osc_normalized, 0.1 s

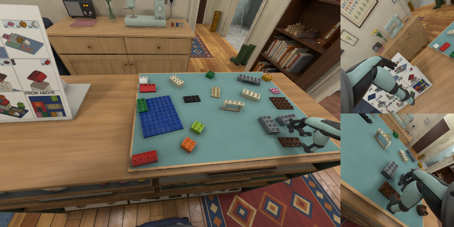R 371 -426 26, 0 0 -100, 99 -12 0, 21, tips 14 17 91, 14 63 91, 5 37 62. L 503 276 333, 0 0 -100, -100 0 0, 81, tips 13 10 103, 18 -89 104, 3 -90 105. Base. Head -9 32. Camera 250 -14 345, 63 -13 -77, -14 -99 5

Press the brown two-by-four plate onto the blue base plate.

[-0.002, 0.001, -0.021, 0.000, 0.000, 0.000, 0.38, 0.000, 0.000, 0.000, 0.000, 0.000, 0.000, 0.000, 0.000, 0.000, 0.000, 0.000, 0.000, 0.000, 0.000, 0.000, -1.00, 0.000, 0.000, 0.000, 0.000, 0.000, 0.000, 0.000, 0.000, 0.000, 0.000, 0.000, 0.000, 0.000, 0.000]
